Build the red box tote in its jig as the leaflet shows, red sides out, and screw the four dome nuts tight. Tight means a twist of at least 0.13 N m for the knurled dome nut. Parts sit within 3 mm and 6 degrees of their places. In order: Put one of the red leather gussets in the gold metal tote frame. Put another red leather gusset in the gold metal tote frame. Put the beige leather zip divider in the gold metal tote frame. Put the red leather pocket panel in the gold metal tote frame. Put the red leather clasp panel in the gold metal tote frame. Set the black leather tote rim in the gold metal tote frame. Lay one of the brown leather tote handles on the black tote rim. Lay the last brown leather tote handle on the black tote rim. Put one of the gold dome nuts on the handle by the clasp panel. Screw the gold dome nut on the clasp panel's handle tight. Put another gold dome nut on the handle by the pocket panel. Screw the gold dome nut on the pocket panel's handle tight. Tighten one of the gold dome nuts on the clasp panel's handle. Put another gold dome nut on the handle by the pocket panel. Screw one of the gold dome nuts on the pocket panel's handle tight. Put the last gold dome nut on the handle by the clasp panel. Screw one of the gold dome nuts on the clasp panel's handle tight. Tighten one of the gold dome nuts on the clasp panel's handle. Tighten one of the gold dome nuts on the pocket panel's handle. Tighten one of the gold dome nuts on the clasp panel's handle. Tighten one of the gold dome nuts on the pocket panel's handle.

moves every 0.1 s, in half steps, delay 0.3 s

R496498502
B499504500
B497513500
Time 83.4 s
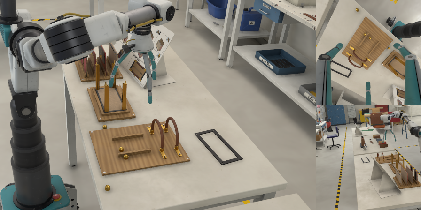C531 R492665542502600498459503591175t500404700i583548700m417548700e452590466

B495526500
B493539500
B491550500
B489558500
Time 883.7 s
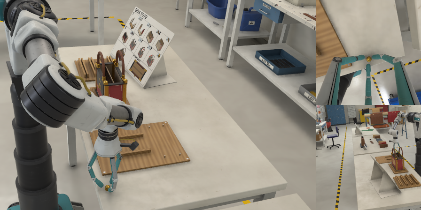C531 R478726482501600503446503416027t500480699i517510700m483510699e454598415

hold
Ri498499500m501499500
Rt500505499i493496498m507496498
Rt500509497i488493496m512493496
Rt500511497i487492495m513493495
Rt500498502i504502502m497502502
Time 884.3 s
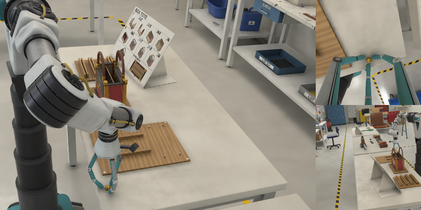C531 R478727482501600503446503416026t500480699i517510699m483509699e456599415

Rt500496502i505503502m495503502
Rt500496502i506503502m494503503
Rm497502501
Rt500498501
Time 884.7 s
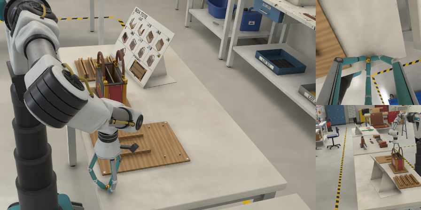C531 R478727482501600503446503416016t500485699i512507699m488507698e456599415

hold
Rt500503500i498499500m502499500
Rt500505500i496498500m504498500
Ri495498500
R498500502500502500500t500502499i498499499m502499499
Rt500506498i493496498m507496498
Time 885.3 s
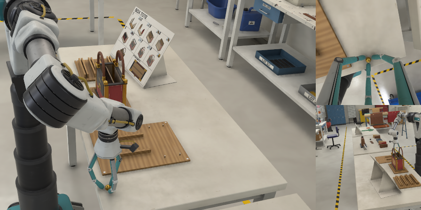C531 R478727482501600503446503416023t500483700i516509700m485509700e455598415

Rt500510496i489493495m512493495
R498500502500502500500t500512496i487492495m514492495
hold
Rt500510497
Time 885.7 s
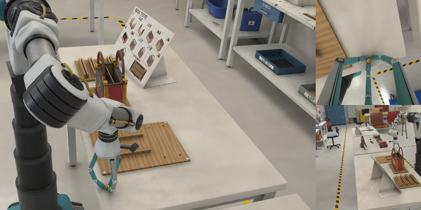C531 R478727483501600503445503417015t500487699i513507699m488507699e456599415

Rm512492495
hold
hold
R498492500
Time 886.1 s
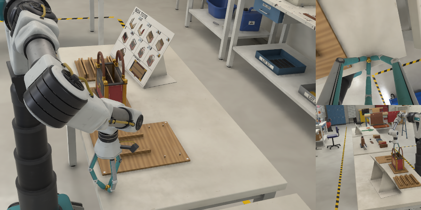C531 R478727483501600503444503417013t500488699i512507699m489507699e456599415

R496482500
R496468502
R496460502
R498460504e465492488
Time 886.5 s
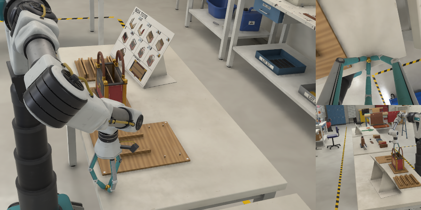C531 R478727482501600503444503417013t500488699i512507699m489507699e456599415

R498466502
R498466504
R498460506
R501448514
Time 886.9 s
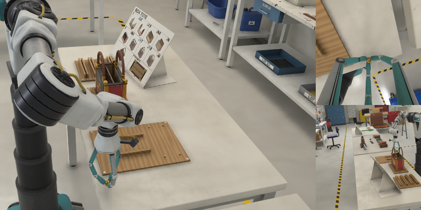C531 R478721482501600503444503417013t500488699i511507699m489506699e452597414

R502440526500496500500
R505434544500488500500
R510434557498480500500
R513438571498474500500i488491495m513494495
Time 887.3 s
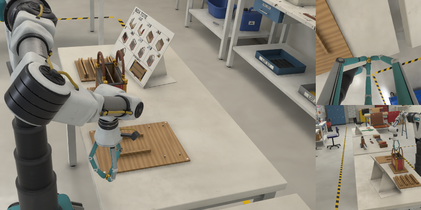C531 R478714483501600503444503417013t500488699i511507699m489506699e448596412

R513444579498472500500
R514448583500470500500
R516452587500470500500
R514452587500470500500
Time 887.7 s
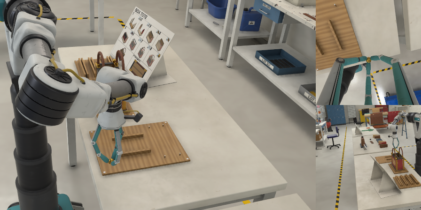C531 R480704493501600503454503411013t500488699i512507699m489507699e452597414

R510454590500470500500
R506454588500470500500
R502454588500470500500
R498452588500472500500e587504570
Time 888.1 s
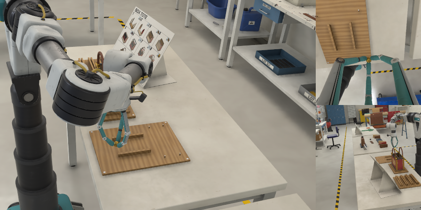C531 R483697507501600503469503405013t500488699i512507699m490507699e467601421

R494452589500472500500
R490450589500472500500
R486450587500470500500m512492496
R482450587500470500500
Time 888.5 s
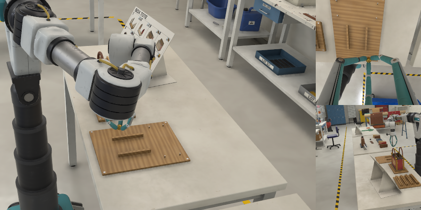C531 R483689521500600503485503401013t500488699i512507699m490507699e483604432

R480450586500470500500
R478450586500470500500
R478450586500470500500
R476452586500470500500
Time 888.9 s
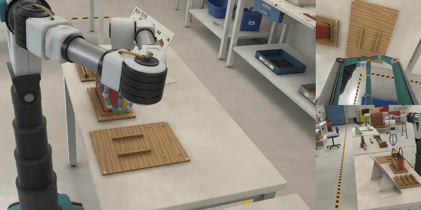C531 R481682536500600503502503400012t500488699i512507699m490506699e498603448

R478452588502472500500
R478452586502472500500
R478452586500472500500
R478450586500470500500
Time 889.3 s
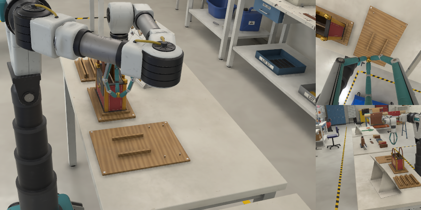C531 R478674550499600502518502402012t500488699i512507699m490506699e508601465

R476452586500470500500
R478452586500470500500e514470593
R476454586500470500500
R474460588502470500500
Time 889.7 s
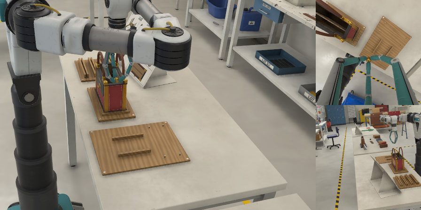C531 R475666564499600502534502406012t500488699i512507699m490506699e514598483

R470464588502472500500
R468470590502472500500
R466474591500472500500
R464480591500470500500
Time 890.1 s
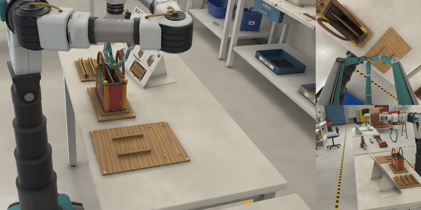C531 R471659579498600502549503413012t500488699i512507699m490506699e516593500

R460484591500470500500
R458490591502470500500
R458494591502472500500
R458496591502478500500
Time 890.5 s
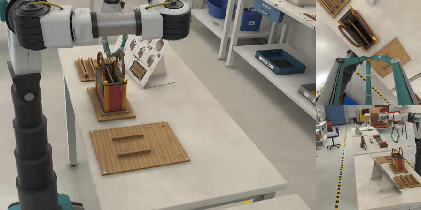C531 R466656593498600501563502422012t500488699i512507699m490506699e515591518

R458498591
R456498591
R456500591
R458500591
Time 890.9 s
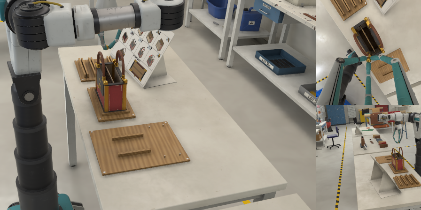C531 R459655608497600501573503432012t500488699i512507699m490506699e512590534

R458502591
R460510589
R460520587
R463540575i488490495m512494495
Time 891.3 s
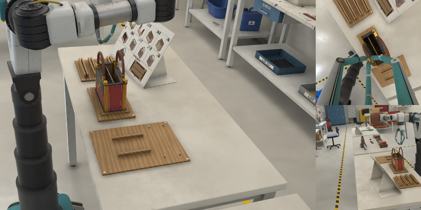C531 R453655623497600501574503433012t500488699i512507699m490506699e506589548

R470558560
R479570540
R487572521
R493564509
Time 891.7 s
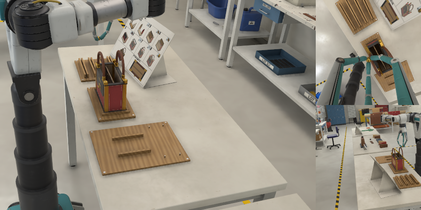C531 R447659636497600501574503433012t500488699i512507699m490506699e498590561

R496554502
R496540498t501510497i487492494m510492495
R498528498
R498516498
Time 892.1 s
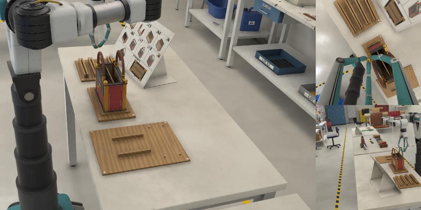C531 R445670640497600501574503433012t500488699i513506699m491507699e495596565

hold
hold
hold
hold
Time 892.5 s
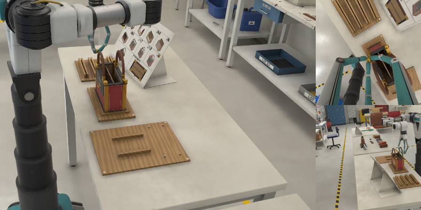C531 R445675640497600502574503433012t500488699i512506698m490506698e496599565

Rt501510497i487491495m511494496
hold
R498498498
hold
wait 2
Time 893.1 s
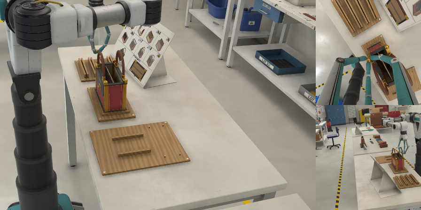C531 R445675640497600502574503433012t500487699i512506699m490506698e496600565

R496500500
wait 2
R498504498
R498510498
R498518496t501511496m510494496
R498524496
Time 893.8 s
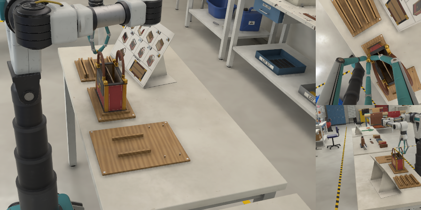C531 R445676640497600502574503433012t500487699i512506699m490506698e496600564

R498528496
R500530494t501510497
R498528496
R498526496
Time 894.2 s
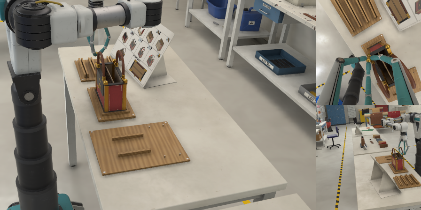C531 R445679639497600502574503433012t500488699i512507699m490506699e496601564

R496520498
R498514500500498498500
hold
hold
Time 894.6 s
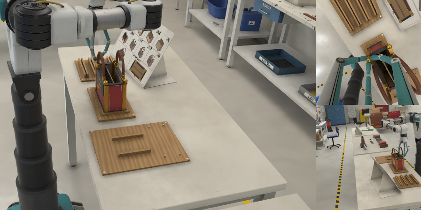C531 R445683639497600502574503433012t500488699i512506699m490506698e496603564

R496500500
hold
hold
hold
hold
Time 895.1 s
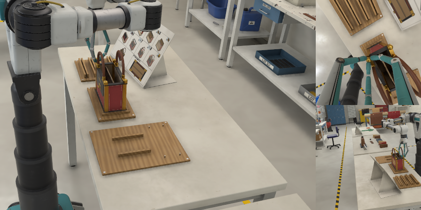C531 R445685639498600502575503434012t500488699i512506699m490506698e496604564

R498500502
hold
R498502502
R498504502
R498506500
R498506500
R498506500
R498506500
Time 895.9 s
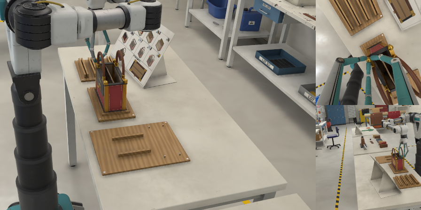C531 R445685639498600502575503434012t500488699i512506699m490506698e496605564

R498506500
hold
hold
hold
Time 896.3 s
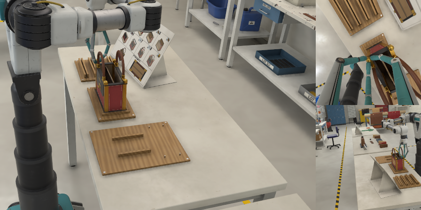C531 R445687639498600502575503434012t500488699i512506699m490506698e496605564

R498500500500542500500t501512496i485490494m511494496
R498500500500584500500t501512496
R498500500500618500500t501512496
R498500500500628500500t501512496
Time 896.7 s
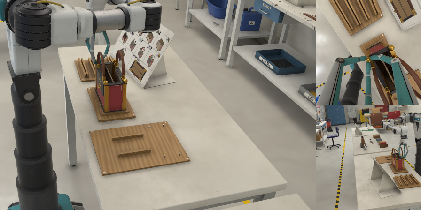C531 R445687639498600502574503433012t500488699i512506699m490506698e496605564

R498500500500632500500t501512496m511493496
R498500500500626500500
R498500500500592500500
R498500500500552500500
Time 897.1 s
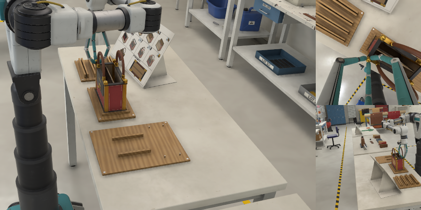C531 R446687638499600503522503403012t500488699i512506699m490506698e496606564

hold
hold
R498500498
hold
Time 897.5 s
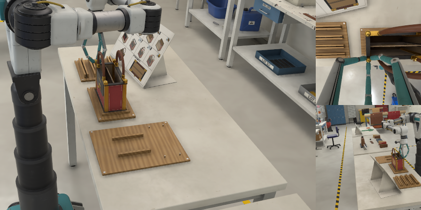C531 R447687637500600503474503403012t500488699i512506699m490506699e496607564

Rt501506498i492495497m505497498
Rt500501500i500500501m500500501
R498500498500502500500t500499500i501501500m499501500
Rt500499500i502501500m499501500
R498500500500480500500t500498499m498501499
R498500500500438500500t500498500i502501500m498501500
R498498500500400500500t500494500i504503500m495503500
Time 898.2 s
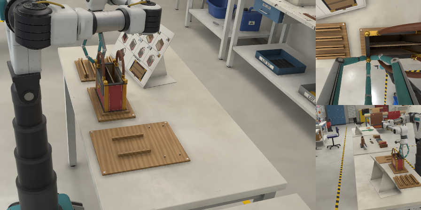C531 R447687636500600503473503404015t500486700i513507699m489506699e496607564

R496498500500378500500
R498498500500370498500m496502500
R498498500500366498500
R498498500500388500500
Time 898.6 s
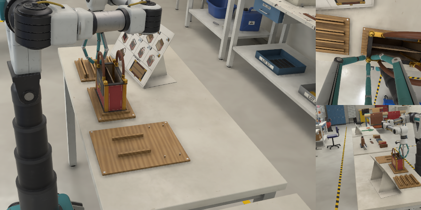C531 R447687637499600503498503400021t500483699i515508699m486508699e496607564

R496498500500428500500
R496498500500466500500
hold
hold
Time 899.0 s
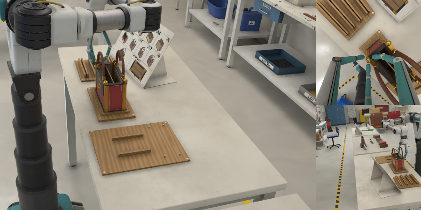C531 R446687639498600502564503423028t500479699i518510699m482510699e496605564

hold
Rt500502500i499499500m501500500
Rt500505500i497498500m503498500
R498500500500502500500
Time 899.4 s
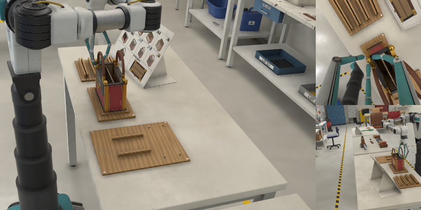C531 R445687639498600502575503433028t500479699i518510699m482510699e496605564

R498500500500508500500t500504500i497498500m503498500
R498500500500542500500t500504500i497498500m503498500
R498498500500582500500t500504500i497499500m503499500
R498498500500614500500i497499500m503499500
R498498500500626500500t500503499i495498499m503498499
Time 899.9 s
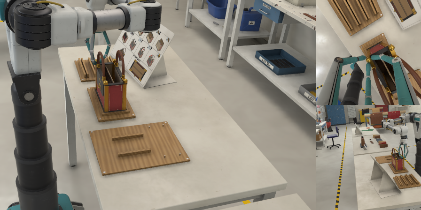C531 R445687639498600502573503432020t500484699i514508699m486508699e496605564

R498498500500630500500t500507497i490495496m508495497
R498498500500624500500t500510496i486493495m511493495
R498498500500592500500t500511496i485492494m512493495
Rt500507498i491495497m507496498
